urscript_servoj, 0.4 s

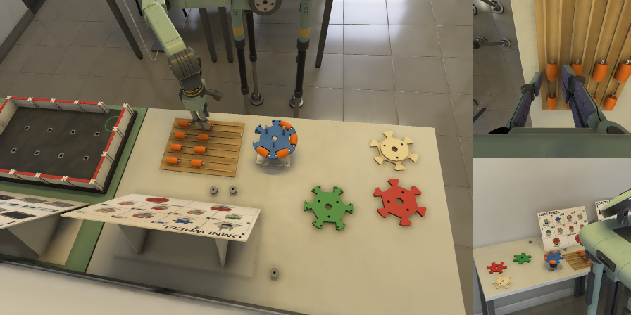R joints 83 97 -86 119 -82 91 -54, 614 -164 52, 0 0 -100, 100 0 0, 35. Torso joints 614. Base. Camera 1153 135 838, -45 -18 -88, -17 98 -12
servoj([1.4482, 1.6846, -1.4967, 2.0779, -1.4297, 1.5799, -0.9403])
rq_move(180)
set_torso([0.614])
set_base([0.000, 0.000, 0.0000])

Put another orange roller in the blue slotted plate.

servoj([1.4474, 1.6772, -1.5117, 2.0827, -1.4485, 1.5692, -0.9402])
